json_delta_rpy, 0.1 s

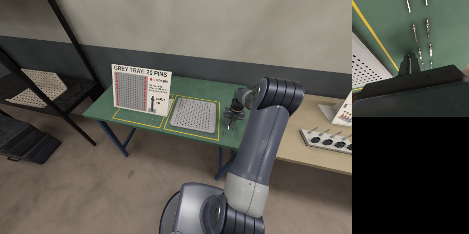R 558 -46 22, -18 0 -98, 1 -100 0, 8. Base. Camera 16 172 665, 62 16 -77, 25 -97 0

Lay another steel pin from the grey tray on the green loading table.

{"arm": {"position": {"x": 0.1, "y": 0.1, "z": -0.5}, "grip": 0.05}}
